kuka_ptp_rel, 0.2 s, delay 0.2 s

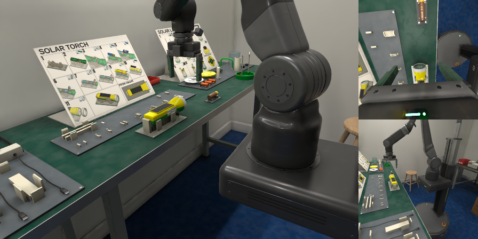R joints 18 30 96 0 54 -104, 452 -193 138, 0 0 -100, -100 6 0, 110. Torso joints 436. Base. Camera -31 561 370, 52 -75 -41, -83 -55 -5

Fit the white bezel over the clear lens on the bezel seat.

PTP_REL {A1 -0.01, A2 -0.06, A3 0.03, A4 0.00, A5 0.03, A6 0.01}
